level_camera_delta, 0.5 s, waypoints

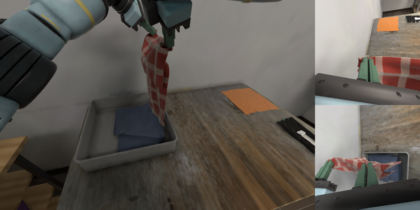R 31 79 360, 14 82 56, 40 47 -79, 4. L -20 82 539, 61 64 47, 23 42 -88, 2. Base. Head 0 40. Camera 1268, 0 64 76, 100 0 0

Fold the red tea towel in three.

R501500500500500500501 L501500500500500500498 B498534490 E501500
